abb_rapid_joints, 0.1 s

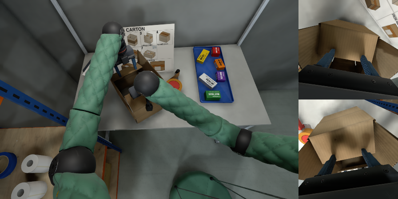R joints 22 -1 -32 106 -4 -103 33, 750 43 237, 44 -2 -90, 4 100 0, 79. L joints 59 15 -59 69 61 -105 -137, 892 39 239, -18 0 -98, -3 -100 0, 80. Torso joints 915. Base. Camera 414 157 845, 40 -19 -90, -52 -85 -6
T_ROB_R: MoveAbsJ [22.4,-0.6,-32.5,106.0,-3.5,-103.3,33.4], vmax, fine, tool0;
T_ROB_R: g_MoveTo 79.5;
T_ROB_L: MoveAbsJ [59.1,15.5,-59.0,69.4,61.3,-104.8,-137.2], vmax, fine, tool0;
T_ROB_L: g_MoveTo 79.8;
Set_torso [915.3];
Set_base [0.0,0.0,0.0];

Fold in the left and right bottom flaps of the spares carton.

T_ROB_R: MoveAbsJ [22.4,-0.6,-32.5,106.4,-3.7,-103.6,33.4], vmax, fine, tool0;
T_ROB_L: MoveAbsJ [59.4,15.3,-59.0,69.1,61.4,-104.9,-137.3], vmax, fine, tool0;
